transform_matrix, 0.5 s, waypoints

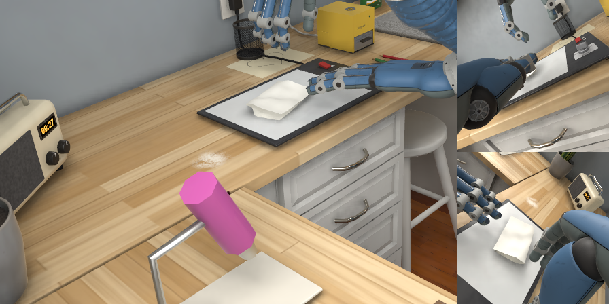R 630 -444 893, 1 -6 -100, 57 82 -5, 91, tips 26 17 198, 37 134 199, 7 134 199, -22 134 194. L 459 -194 744, 36 -18 -92, -80 45 -40, 46, tips 93 -165 119, 47 -229 154, 8 -245 162, -31 -231 155. Camera 619 1021 1368, 13 -87 -47, -99 -8 -11
right matrix: -0.818 0.575 0.007 0.630 0.573 0.817 -0.064 -0.444 -0.043 -0.048 -0.998 0.893; gripper: 0.091; thumb: 0.026 0.017 0.198; index: 0.037 0.134 0.199; middle: 0.007 0.134 0.199; ring: -0.022 0.134 0.194
left matrix: -0.483 -0.799 0.359 0.459 -0.875 0.449 -0.180 -0.194 -0.017 -0.401 -0.916 0.744; gripper: 0.046; thumb: 0.093 -0.165 0.119; index: 0.047 -0.229 0.154; middle: 0.008 -0.245 0.162; ring: -0.031 -0.231 0.155

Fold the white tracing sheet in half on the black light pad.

right matrix: -0.818 0.576 -0.002 0.626 0.575 0.815 -0.070 -0.453 -0.039 -0.058 -0.998 0.892; index: 0.037 0.134 0.200; middle: 0.007 0.133 0.199
left matrix: -0.483 -0.799 0.358 0.459 -0.875 0.449 -0.179 -0.194 -0.018 -0.400 -0.916 0.746; thumb: 0.092 -0.165 0.118
